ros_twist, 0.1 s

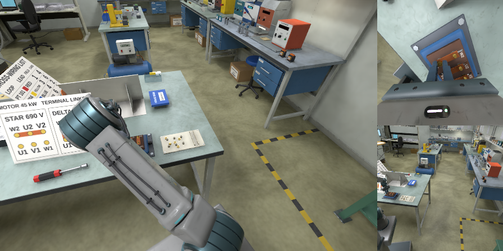R 651 103 72, 1 -1 -100, 78 -62 1, 12. Base. Camera -5 107 723, 63 -38 -68, -51 -86 0

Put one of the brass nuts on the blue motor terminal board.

twist: {linear: {x: 0.000, y: 0.000, z: 0.000}, angular: {x: 0.00, y: 0.00, z: 0.00}}
gripper: {position: 0.027}
cmd_vel: {linear: {x: 0.000, y: 0.000}, angular: {z: 0.00}}
